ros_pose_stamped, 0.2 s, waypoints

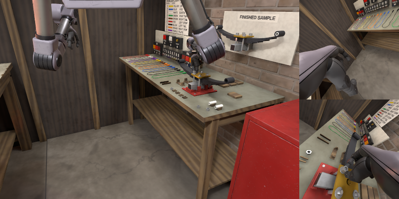R 467 -441 988, 4 -11 -99, 99 16 2, 0, tips 13 36 123, 21 57 125, 5 44 67, -11 40 59, -27 38 54. L 441 299 1143, 0 0 -100, -100 1 0, 38, tips 15 -10 115, 24 -82 117, 5 -43 74, -11 -40 66, -27 -38 59. Base. Camera -770 -140 1353, 91 0 -41, -1 -100 -1
right_pose: {position: {x: 0.4666, y: -0.4409, z: 0.9875}, orientation: {x: 0.646, y: 0.761, z: -0.031, w: 0.052}}
right_gripper: {position: 0.0000}
right_thumb: {thumb_x: 0.0134, thumb_y: 0.0356, thumb_z: 0.1233}
right_index: {index_x: 0.0214, index_y: 0.0573, index_z: 0.1246}
right_middle: {middle_x: 0.0050, middle_y: 0.0439, middle_z: 0.0667}
right_ring: {ring_x: -0.0115, ring_y: 0.0402, ring_z: 0.0591}
right_little: {little_x: -0.0272, little_y: 0.0377, little_z: 0.0542}
left_pose: {position: {x: 0.4410, y: 0.2988, z: 1.1432}, orientation: {x: -0.705, y: 0.710, z: -0.001, w: 0.000}}
left_gripper: {position: 0.0379}
left_thumb: {thumb_x: 0.0155, thumb_y: -0.0100, thumb_z: 0.1149}
left_index: {index_x: 0.0240, index_y: -0.0824, index_z: 0.1167}
left_middle: {middle_x: 0.0050, middle_y: -0.0433, middle_z: 0.0739}
left_ring: {ring_x: -0.0113, ring_y: -0.0401, ring_z: 0.0659}
left_little: {little_x: -0.0271, little_y: -0.0379, little_z: 0.0590}
base: {forward: 0.0000, left: 0.0000, turn_left: 0.000}

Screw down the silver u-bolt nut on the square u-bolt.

right_pose: {position: {x: 0.4639, y: -0.4391, z: 0.9882}, orientation: {x: 0.931, y: 0.359, z: -0.056, w: 0.035}}
right_thumb: {thumb_x: 0.0173, thumb_y: 0.0464, thumb_z: 0.1197}
right_index: {index_x: 0.0203, index_y: 0.0478, index_z: 0.1209}
right_middle: {middle_x: 0.0050, middle_y: 0.0449, middle_z: 0.0630}
right_ring: {ring_x: -0.0115, ring_y: 0.0416, ring_z: 0.0564}
right_little: {little_x: -0.0271, little_y: 0.0387, little_z: 0.0529}
left_pose: {position: {x: 0.4404, y: 0.2998, z: 1.1430}, orientation: {x: -0.705, y: 0.709, z: 0.000, w: 0.001}}
left_gripper: {position: 0.0376}
left_thumb: {thumb_x: 0.0146, thumb_y: -0.0103, thumb_z: 0.1154}
left_index: {index_x: 0.0237, index_y: -0.0824, index_z: 0.1167}
left_middle: {middle_x: 0.0050, middle_y: -0.0431, middle_z: 0.0740}
left_ring: {ring_x: -0.0114, ring_y: -0.0400, ring_z: 0.0659}
left_little: {little_x: -0.0274, little_y: -0.0378, little_z: 0.0588}
base: {forward: -0.0001, left: -0.0001, turn_left: 0.000}
